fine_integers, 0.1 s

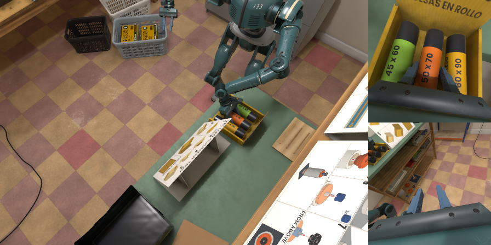R 308 -418 948, 70 38 -61, 47 -88 -1, 33. L 548 250 833, 3 58 -82, 100 -6 0, 54. Base. Camera 1169 415 2038, -32 -29 -90, -60 80 -4
30832,-41826,94762,-25562,-6378,-12564,3348,54756,25013,83292,-19279,-18206,-6114,5437,0,0,0

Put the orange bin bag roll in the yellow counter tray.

30833,-41825,94760,-25562,-6378,-12563,3348,54752,25005,83198,-19259,-18191,-6139,6429,1,11,-2
